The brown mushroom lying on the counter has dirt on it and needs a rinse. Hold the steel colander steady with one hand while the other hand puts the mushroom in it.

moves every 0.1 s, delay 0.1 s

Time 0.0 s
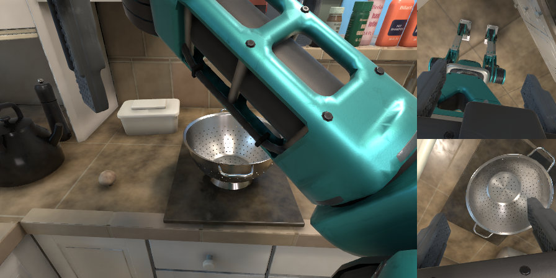C532 R538520354500600500426500433094e492496306 L470519275500600500574500567094e417486229 E458532

hold
R496501500499499502500e501496498 L501503501501501500500
R490502500497496505497e503489494 L502507503504503501500
R483503500496493508500e506483491 L503512505507505502500
R477504500495491511496e509480490 L505517506509507502500
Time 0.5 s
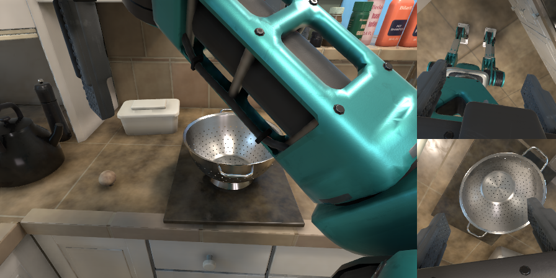C532 R535521354495600497429494430091e492494305 L471521276499600504576498565094e416486229 E458532

R473504500493490513500e513479491 L507520508511508502500
R472504501493490514500e516479493 L507520509512509503500
R473504501493490514500e517481496 L507520509512509503500
R473504500493489514497e519483498 L507521509512509503500
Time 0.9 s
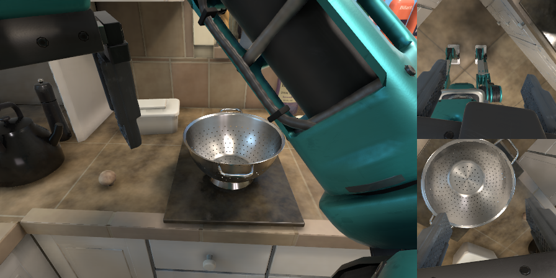C532 R523522354477596485443474422090e498485301 L474529279496598521584492553094e414488229 E458532

R473505501494489514507e520485500 L506521509512509503500
R473504501494490514500e521487503 L507520509511508502500
R472506500494489513500e520490504 L508520509511508502500
R469510500496488512497e518493505 L509520509512509503500
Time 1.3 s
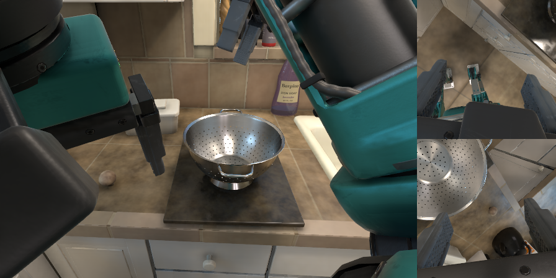C532 R511524354461587470464456418087e506479301 L477539284496592538591487540094e413491230 E458532

R466516501499486511507e509500506 L509519508512509503500
R464522502502485510500e497507507 L508518508512509503500
R461528502504485508500e488512506 L509518509512509503500
R460532502506485506497 L510517510512509502500
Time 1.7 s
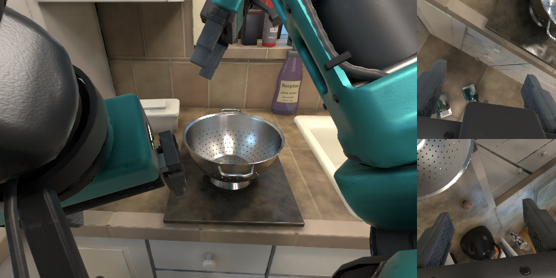C532 R495533354456580460491452413084e510479304 L481547287499583555596486524094e412493232 E458532

R461535503509486505500 L512516511511509502500
R463537504511486503497 L513516513511509503500
R464537504511486503500 L513515514512509503500
R464537503510486503500e475523499 L514514514512509503500
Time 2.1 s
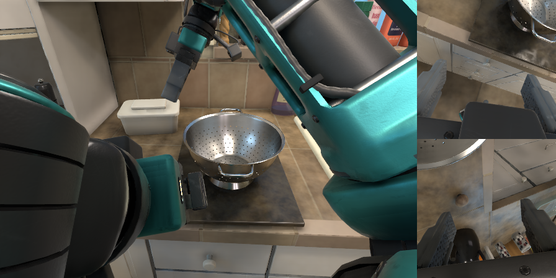C532 R478548356460583461514464408079e501486305 L486555293504572569599487508094e414496236 E458532

R464536502510486503500e475524498 L515513515512508503500
R464536501511486503500e478523497 L515512516512508502500
R465536501511486503500e480523496 L516512516512509502500
R465536500510486503496 L516512515512509503500
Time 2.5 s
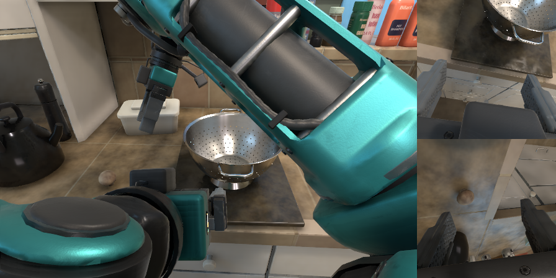C532 R462565356464587466536480409079e491496305 L493560300511559580599491493094e418501243 E458532

R465535501510486504500 L517511515511509503500
R464534501510486504495e484528498 L517511515511509503500
R468530500509488503500e485528498 L514509513510507502500
R475524501507491502500e491522500 L510507510507505501500
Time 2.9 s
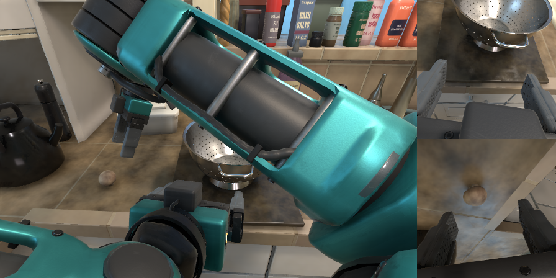C532 R446580356466590472556495417074e484508304 L500566306520545587598498479094e423508249 E458532

R485514501504495502500 L507504506504503501500
R495505501501498501500
hold
R501500500
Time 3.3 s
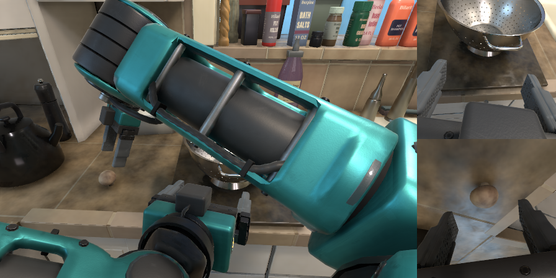C532 R441585357467591474562500421074e481514305 L503567308523541588597500475094e425511251 E458532

hold
R497507498 L500500500
R494518496
R491527494
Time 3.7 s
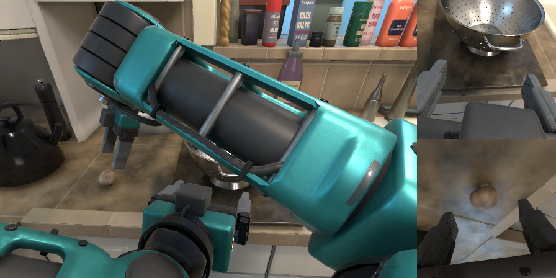C532 R440588356467591474562500421074e481515305 L503567308523541588597500475094e425511251 E458532

R489530492501500500500
R490527492
R493520494
R496512497
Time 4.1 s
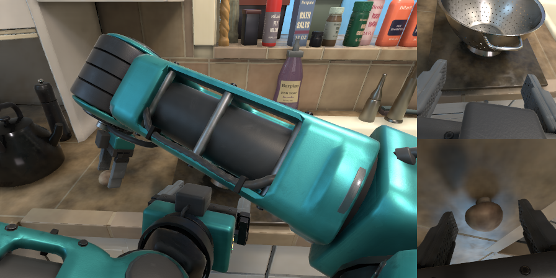C532 R436600353467591474562500421074e479521304 L503567308523541588597500475094e425511251 E458532

hold
hold
R500500500500500500465
hold
R500500500
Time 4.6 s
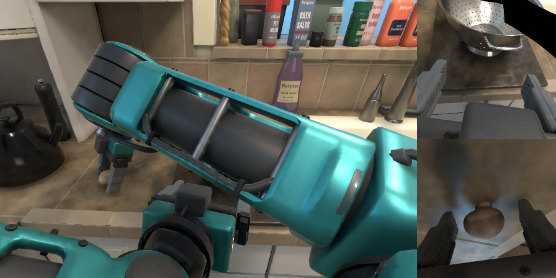C532 R435602353467591474562500421074e479523304 L503567308523541588597500475094e425511251 E458532

hold
hold
hold
hold
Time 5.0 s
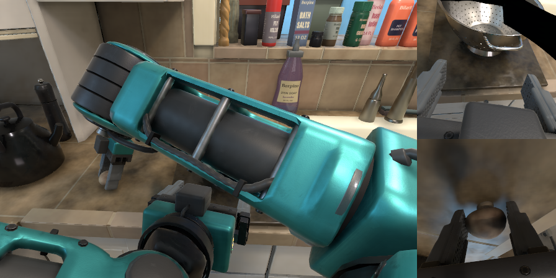C532 R435602353467591474562500421045e479523304 L503567308523541588597500475094e425511251 E458532

R500500500500500500493
R500498500
R500489500500500500504
R500478501
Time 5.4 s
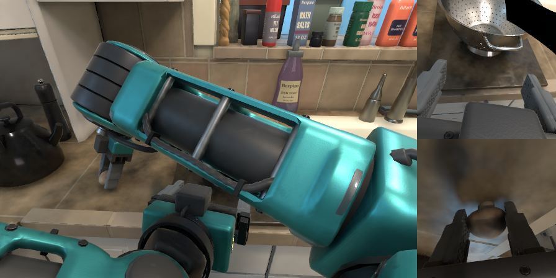C532 R435601352467591474562500421044e479523304 L503567308523541588597500475094e425511251 E458532

R502466501
R507459502501500499500 L502500501
R514456502502500497500 L511499504
R521458502502501496500 L520498510501501500500
